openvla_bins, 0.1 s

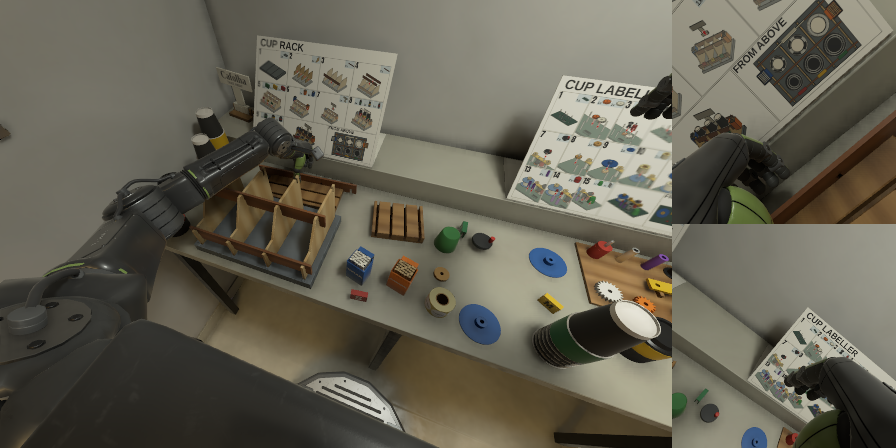R 382 -107 297, 0 62 79, 34 -74 58, 96, tips 15 -12 123, 21 106 124, 4 106 125, -13 107 122, -28 104 102. L -101 -161 793, -5 56 83, -35 76 -54, 56, tips 15 -12 124, 21 -83 125, 4 -83 125, -13 -83 122, -27 -77 109. Base. Head 20 52. Camera 602, 0 -61 -79

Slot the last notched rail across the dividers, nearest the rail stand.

128 128 128 128 128 128 255 128 128 128 128 128 128 128 128 128 128 128 128 128 128 128 128 126 130 130 129 130 98 128 126 128 128 132 128 128 131 128 128 131 128 128 128 128 128 128 128 128 128
